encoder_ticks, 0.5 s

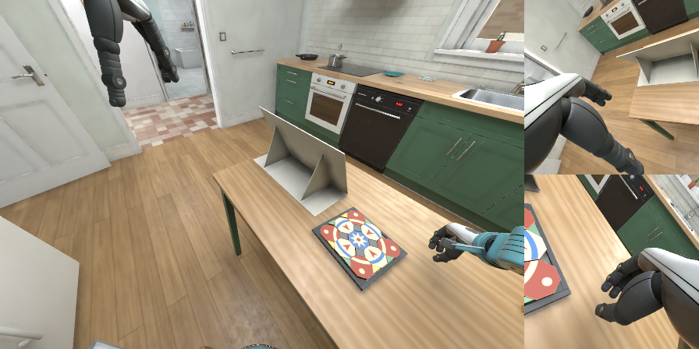R joints 98 82 -113 122 39 -60 82, 449 -407 73, -1 0 -100, 92 -39 -1, 19, tips 15 30 125, 24 64 126, 6 64 125. L joints 122 50 -56 114 92 -115 61, 401 236 469, 0 0 -100, -100 0 0, 96, tips 15 12 123, 21 -106 124, 4 -106 125. Torso joints 298. Base. Camera 154 16 541, 73 14 -67, 19 -98 0
3163,2980,762,3436,2491,1367,2976,19,15,30,125,24,64,126,6,64,125,3441,2621,1408,3340,3099,736,2747,96,15,12,123,21,-106,124,4,-106,125,298,0,0,2048

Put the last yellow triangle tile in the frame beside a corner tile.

3116,3168,804,3203,2927,1697,2199,20,15,30,125,24,64,125,6,65,125,3441,2621,1407,3340,3099,736,2746,96,15,12,123,21,-106,124,4,-106,125,298,0,0,2048
